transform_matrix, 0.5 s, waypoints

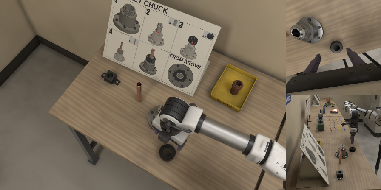R 555 188 109, 0 0 -100, -13 -99 0, 82. Base. Camera 242 94 1040, 39 24 -89, 52 -86 -1
matrix: 0.992 -0.126 0.001 0.555 -0.126 -0.992 -0.003 0.188 0.002 0.003 -1.000 0.109; gripper: 0.082
base: 0.000 0.000 0.000

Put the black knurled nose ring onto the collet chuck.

matrix: 0.997 -0.078 0.001 0.540 -0.078 -0.997 -0.004 0.178 0.001 0.004 -1.000 0.047
